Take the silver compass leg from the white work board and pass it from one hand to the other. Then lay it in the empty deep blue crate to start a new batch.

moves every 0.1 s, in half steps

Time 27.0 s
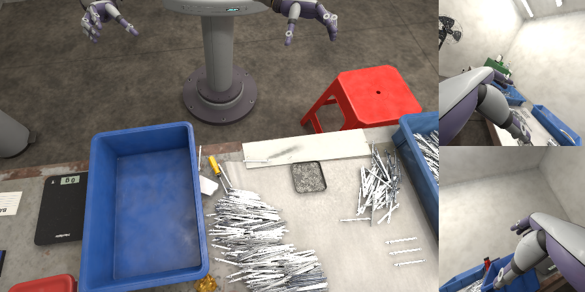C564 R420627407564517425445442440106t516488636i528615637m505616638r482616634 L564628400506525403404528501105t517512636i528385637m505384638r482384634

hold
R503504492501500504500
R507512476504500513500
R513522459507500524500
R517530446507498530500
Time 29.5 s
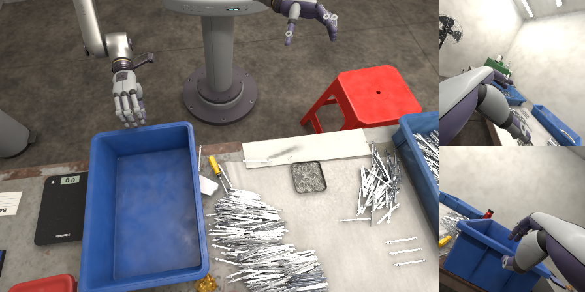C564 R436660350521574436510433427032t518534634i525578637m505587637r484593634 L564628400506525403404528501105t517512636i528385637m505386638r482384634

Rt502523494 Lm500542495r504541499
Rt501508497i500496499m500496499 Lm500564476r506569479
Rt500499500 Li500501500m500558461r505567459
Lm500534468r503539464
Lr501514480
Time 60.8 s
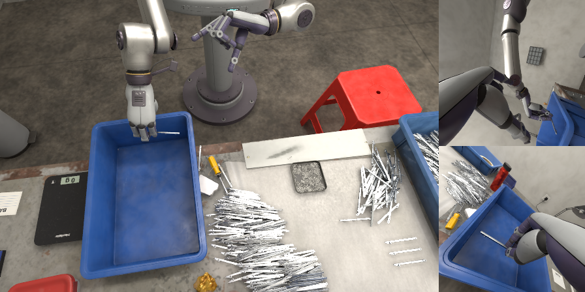C564 R446658337488599494505495400000t517544636i523559638m505559638r488554634 L496622379439544435573564475071t517512636i528386638m505464598r489470588

R504558484497480528500
R507566487499480530500
R508568489499480530500
R508572492499480530500
R508566494500482525500
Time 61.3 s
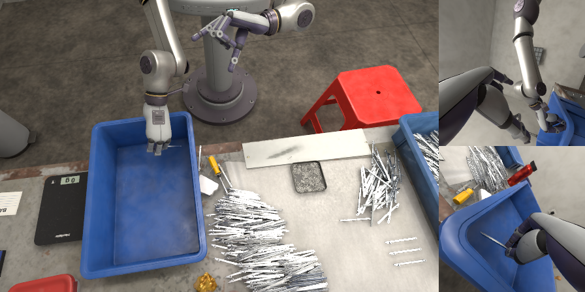C564 R447676334462592489525498403000t517544636i523558638m506559638r488554634 L496622379439544435573564475071t517512636i528386638m505464598r489470588

R507558496500486520500
R506544497500488517500
R504532499500492514500
R503520500499496507500
hold
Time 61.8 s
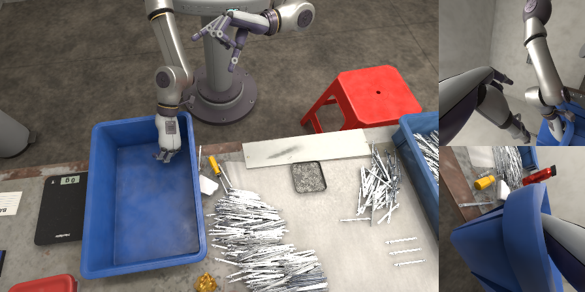C564 R448687333451586485534503406000t517544636i523558638m506559638r488554634 L496622379439544435573564475071t517512636i528386638m506464598r489470588

R500502500500498500500
R500500500
hold
hold
Rt501512496i499492497m500496498
Rt499500500i500499500m500501500
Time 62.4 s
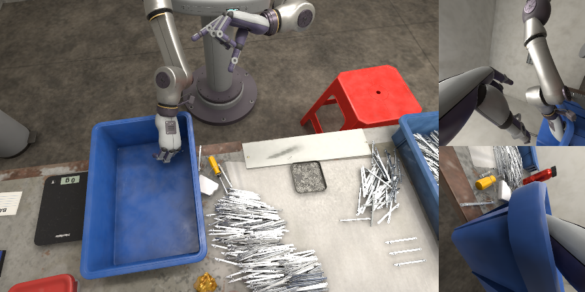C564 R448687333451586484535503406000t517543636i523558638m505559638r488554634 L496622379439544435573564475071t517512636i528386638m505464598r489470588

Rt500499500i500501500r500501500
Rt500499500i500501500m500501500r500502500
Rt500499500i500502500m500502500r500503500
Rt500498500i500503500m500503500r500504500
Rt500494500i501507500m500505500r499508499
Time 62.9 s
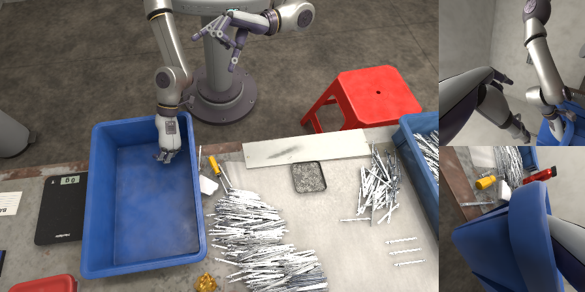C564 R448687333451586484535503406005t516541637i523562639m505562638r488557634 L496622379439544435573564475071t517512636i528386638m506464598r489470588

Rt500496500r499508499
Ri500503499r499508500
hold
hold
hold
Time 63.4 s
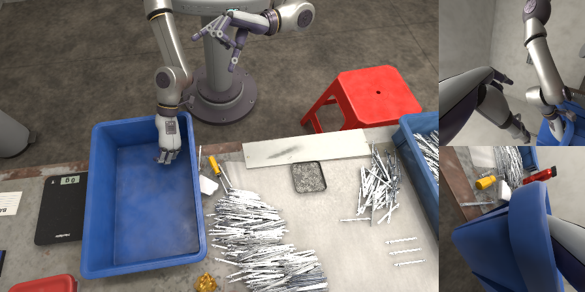C564 R448687333451586484535503406013t516537637i524566638m505566638r487567634 L496622379439544435573564475071t517512636i528386638m506464598r489470588

R499488499499504499500
R500470497496508499500
R500446497493514496500
R497430500492522492500
R493422504490526487500
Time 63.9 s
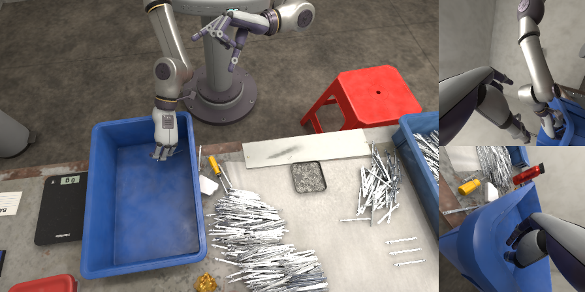C564 R448676333452587485524497403013t516537637i524567638m506566638r487567634 L496622379439544435573564475071t517512636i528386638m505464598r489470588

R490426507491528483500
R490436510494528480500
R492444514496526479500
R489452517497526477500t500495500i500505500m500506500r500505500
R487462518499526476500t500489500i501511500m500511500r499511500
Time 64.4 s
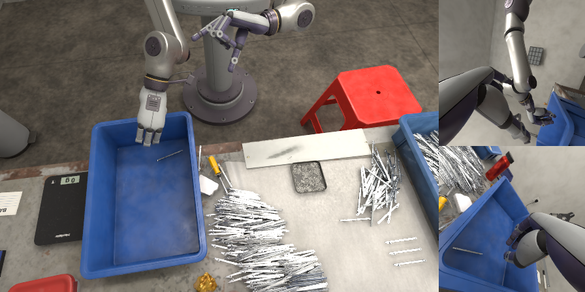C564 R446659336467594490497489401016t516536637i524568638m506568638r487569634 L496622379439544435573564475071t517512636i528386638m505464598r489470588

R489468517500524475500t500484500i501515500m500515500r499511500
R490472518500524475500t500483500i502517500m500516500r499512500
R492478520501522473500t500482500i502517500m500517500r499514500
R492482520503520472500t500482500i502517500m500517500r499516501
R493484518504520470500t500482499i502517500m500517499r498519500
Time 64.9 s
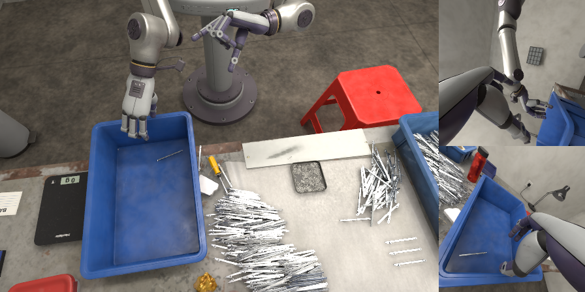C564 R444653342490599495473493404068t516509637i526594638m505594638r485590634 L496622379439544435573564475071t517512636i528386638m505464598r489470588

R494484517504520470500t500482500i501513501m500517500r498518499
R496486516503518472500t501484499i501512501m500517500r498517499
R496488516504518470500m500511500r499510500
R497486514503518469500i501507499r499507500
R500486511501516470500r500504500
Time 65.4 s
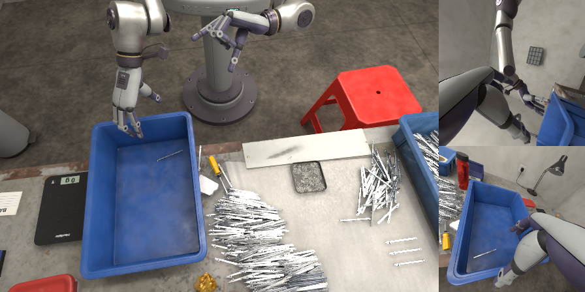C564 R444649346518598497456505410106t517488636i528612638m506615638r483613634 L496622379439544435573564475071t517512636i528386638m506464598r489470588

R500486508501516470500
R501486507500516469500
R500484506499514467500
R500486503499514467500
R501486501499516467500
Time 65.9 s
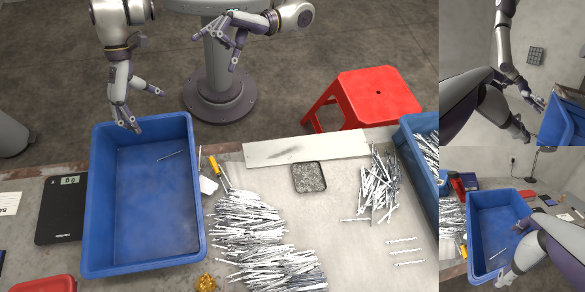C564 R446644347546588491447519418106t517488636i528615637m505616638r482616634 L496622379439544435573564475071t517512636i528386638m506464598r489470588

R501484501499516470500
R500486500497514472500
R500488497496512476500
R500490497497510480500
R501494499499508484500
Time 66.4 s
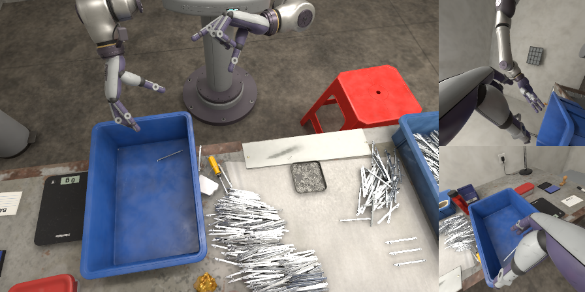C564 R447640347565574481443531424106t517488636i528615637m505616638r482616634 L496622379439544435573564475071t517512636i528386638m505464598r489470588

R500496497499506490500
hold
hold
hold
hold
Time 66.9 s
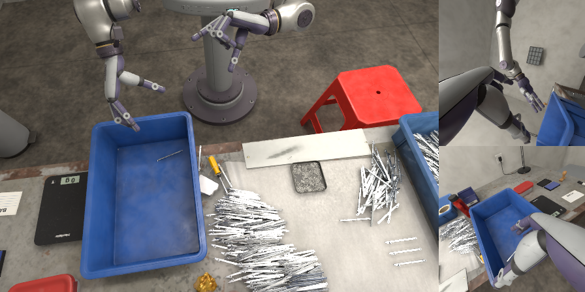C564 R447639346567571479442533425106t517488636i528615637m505616638r482616634 L496622379439544435573564475071t517512636i528386638m505464598r489470588

hold
hold
hold
hold
hold
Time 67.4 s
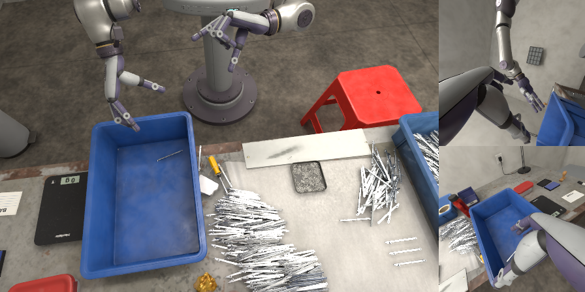C564 R447639346567571479442532425106t517488636i528615637m505616638r482616634 L496622379439544435573564475071t517512636i528386638m505464598r489470588

done
